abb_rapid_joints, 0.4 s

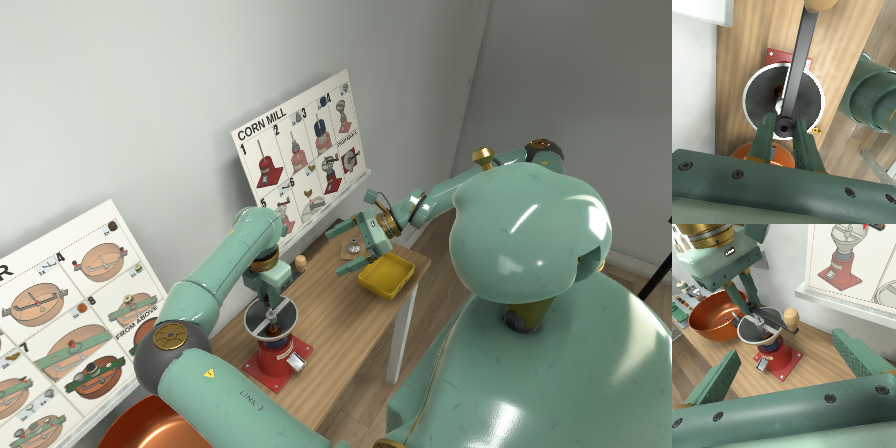R joints 102 70 -115 130 53 -17 -141, 455 -152 297, 54 70 -47, 79 -61 0, 110. L joints 99 11 -99 78 126 -100 14, 501 20 252, 1 0 -100, -99 -11 -1, 22. Torso joints 391. Base. Camera 32 344 954, 49 -57 -66, -76 -65 0
T_ROB_R: MoveAbsJ [102.3,69.7,-115.2,130.0,52.7,-17.2,-140.5], vmax, fine, tool0;
T_ROB_R: g_MoveTo 110.0;
T_ROB_L: MoveAbsJ [99.2,10.7,-98.7,78.3,126.5,-100.1,14.1], vmax, fine, tool0;
T_ROB_L: g_MoveTo 22.0;
Set_torso [390.7];
Set_base [0.0,0.0,0.0];

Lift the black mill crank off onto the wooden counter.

T_ROB_L: MoveAbsJ [99.5,10.7,-98.6,78.3,126.9,-100.3,14.2], vmax, fine, tool0;
T_ROB_L: g_MoveTo 0.0;
